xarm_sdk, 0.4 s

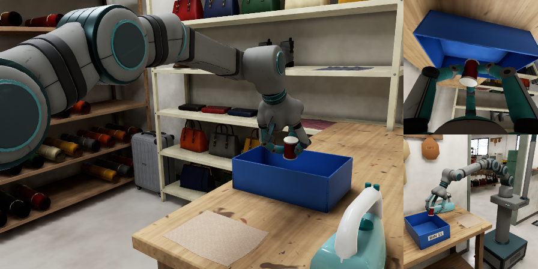R 913 32 157, 55 3 -83, 27 94 21, 35, tips 0 -28 178, 24 13 178, -24 13 177. Camera 36 -379 434, 74 62 -24, 63 -77 -4
arm.set_servo_cartesian([912.6, 32.4, 156.8, 165.8, 30.8, 156.6])
arm.set_gripper_position(163)
arm.move_thumb(0.0, -28.4, 177.9)
arm.move_index(23.6, 13.5, 178.2)
arm.move_middle(-23.5, 13.4, 177.2)

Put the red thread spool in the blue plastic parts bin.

arm.set_servo_cartesian([951.0, -3.1, 157.4, 162.5, 31.3, 145.1])
arm.set_gripper_position(94)
arm.move_thumb(0.0, -17.4, 172.9)
arm.move_index(9.8, 4.9, 171.2)
arm.move_middle(-13.4, 6.5, 172.2)
